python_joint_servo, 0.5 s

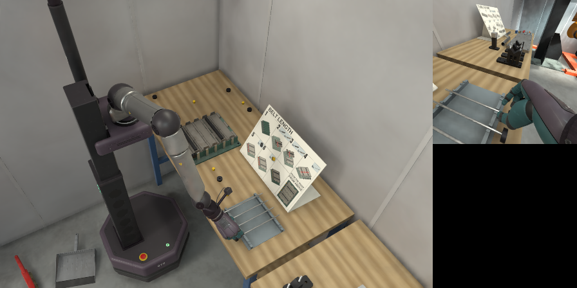R joints 79 72 2 79 -47 -21 70, 290 -597 72, 49 2 -87, 4 -100 0, 6, tips 15 32 125, 15 62 125, 6 44 74, -10 40 66, -21 39 60. Torso joints 881. Base. Camera -173 -1208 1488, 32 57 -75, 87 -49 1
arm.servo_j([1.379, 1.261, 0.042, 1.387, -0.824, -0.367, 1.218])
arm.gripper.move(0.006)
arm.move_thumb(0.015, 0.032, 0.125)
arm.move_index(0.015, 0.062, 0.125)
arm.move_middle(0.006, 0.044, 0.074)
arm.move_ring(-0.010, 0.040, 0.066)
arm.move_little(-0.021, 0.039, 0.060)
torso.move(0.881)
base.move(0.000, 0.000, 0.000)

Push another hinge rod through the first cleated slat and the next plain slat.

arm.servo_j([1.357, 1.266, 0.022, 1.376, -0.764, -0.360, 1.205])
arm.gripper.move(0.007)
arm.move_thumb(0.015, 0.031, 0.125)
arm.move_index(0.015, 0.063, 0.125)
arm.move_middle(0.006, 0.044, 0.073)
